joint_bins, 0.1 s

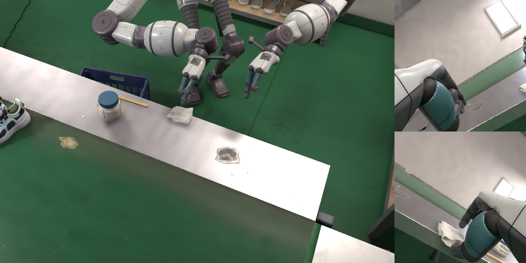R joints 68 56 -43 124 -12 -101 81, 736 -418 848, 42 -44 -79, 55 -57 61, 23, tips 21 28 153, 22 89 155, 8 54 93. L joints 110 22 -80 95 22 -30 56, 856 -226 927, 44 -47 -76, -53 55 -65, 0, tips 30 -54 100, 26 -59 153, 8 -54 93. Torso joints 301. Camera 1678 -797 1997, -55 25 -80, 37 93 4

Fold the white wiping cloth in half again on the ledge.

126 127 122 127 110 129 131 50 128 128 128 128 128 128 128 128 128 128 128 128 128 128 128 128 0 128 128 128 128 128 128 128 128 128 128
